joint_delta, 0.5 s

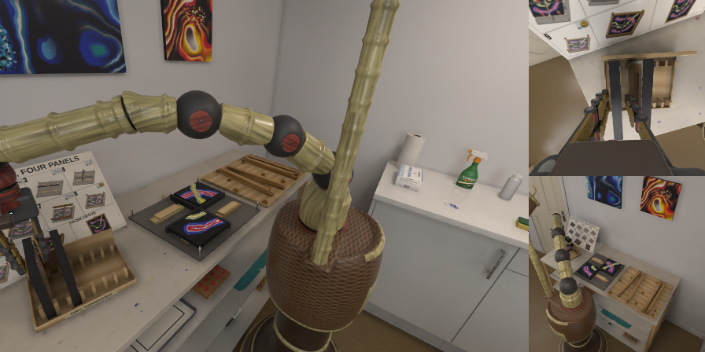R joints -50 58 8 41 -1 75 66, 561 624 1006, -1 -3 -100, -27 -96 3, 32. Torso joints 265. Base. Camera -115 752 1515, 42 -79 -45, -86 -51 10

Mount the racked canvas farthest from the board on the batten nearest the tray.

R500503498497500503500477 B500500500
